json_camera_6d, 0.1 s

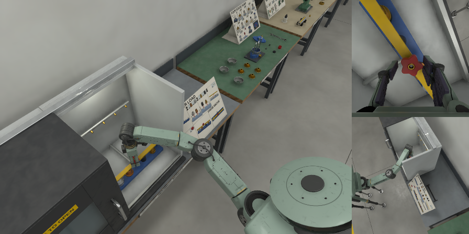R -227 230 1315, 0 65 76, 29 73 -62, 59. Base. Camera 1283, 0 -64 -76
{"arm": {"position": [-0.227, 0.230, 1.315], "rotation": [0.957, -0.222, 0.186, 0.290, 0.729, -0.620], "gripper": 0.059}, "base": [0.000, 0.000, 0.000]}

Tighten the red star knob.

{"arm": {"position": [-0.227, 0.229, 1.315], "rotation": [0.876, -0.369, 0.310, 0.482, 0.667, -0.569], "gripper": 0.059}, "base": [0.000, 0.000, 0.000]}
